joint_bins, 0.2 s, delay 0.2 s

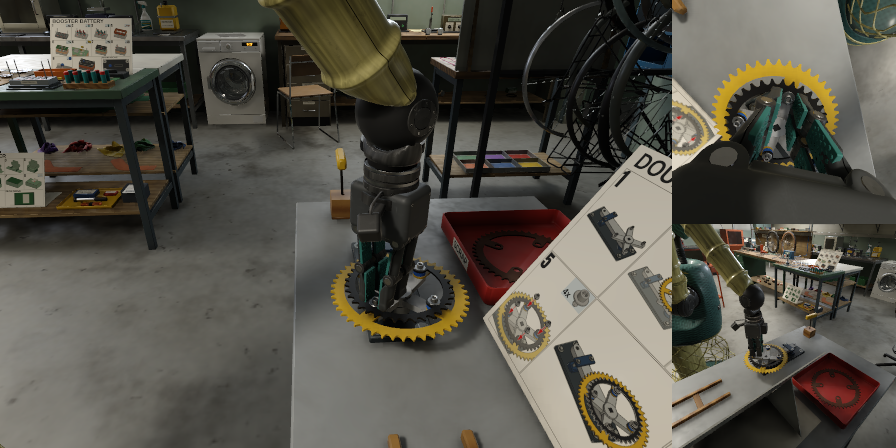R joints 170 15 -31 123 -11 -41 -18, 496 -523 966, 0 0 -100, 13 99 0, 17. Torso joints 507. Base. Camera 75 -714 1312, 74 47 -48, 53 -85 0

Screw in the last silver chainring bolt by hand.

128 125 128 130 132 128 48 39 127 128 128 128
